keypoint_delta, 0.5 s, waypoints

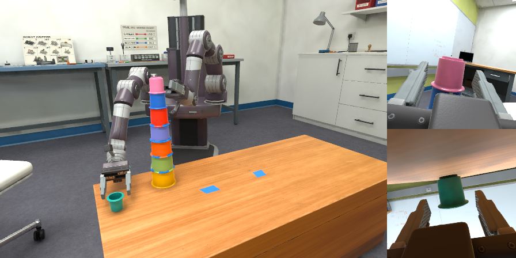R -272 440 684, 23 36 -90, 97 0 25, 72. L -115 105 848, -42 -40 -82, -89 0 45, 71. Base. Camera 486, -1 31 95, 100 2 0

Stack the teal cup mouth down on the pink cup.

R506523473500500499500500499 L585512513511497474568497495 B500500500
